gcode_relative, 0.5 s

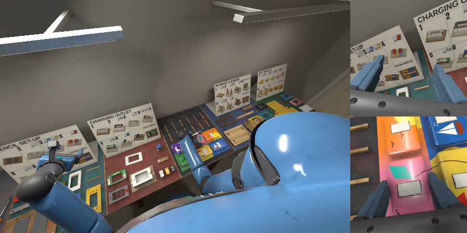R 432 -376 32, 0 -65 -76, -100 1 0, 69. L 503 321 345, 83 8 -55, -25 -82 -51, 86. Base. Camera 101 -32 853, 58 -26 -77, -41 -91 0

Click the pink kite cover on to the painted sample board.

T1 G91 G1 X-0.1 Y0.0 Z-3.0 A0.0 B0.0 C0.0 S86.3
